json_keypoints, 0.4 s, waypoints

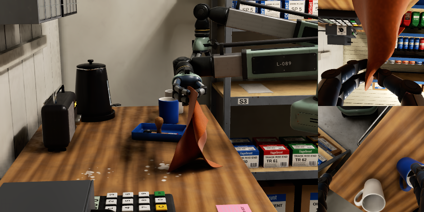R 618 126 1063, 0 0 -100, 0 100 0, 126, tips 0 -75 146, 12 74 147, -12 74 147. L 296 604 1093, -69 70 -18, -71 -70 0, 0, tips 0 8 144, 12 -10 146, -12 -8 146. Camera -524 1639 1365, 66 -72 -22, -74 -67 -1
{"right": {"points": [618.2, 125.7, 1182.9, 618.2, 52.5, 1063.0, 618.2, 198.6, 1062.8], "thumb": [0.0, -74.9, 145.6], "index": [11.5, 73.6, 146.7], "middle": [-11.5, 73.6, 146.7]}, "left": {"points": [379.2, 519.7, 1114.3, 289.2, 596.9, 1093.2, 303.4, 610.9, 1093.1], "thumb": [0.0, 7.8, 144.3], "index": [11.5, -9.8, 146.2], "middle": [-11.5, -8.3, 146.1]}}

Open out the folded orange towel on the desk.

{"right": {"points": [617.4, 125.5, 1182.9, 617.4, 52.2, 1063.0, 617.4, 198.3, 1062.8]}, "left": {"points": [329.1, 544.2, 1152.7, 240.8, 620.6, 1123.2, 255.2, 634.5, 1123.2], "thumb": [0.0, 2.1, 142.0], "index": [11.5, -3.7, 144.0], "middle": [-11.5, -3.7, 144.4]}}
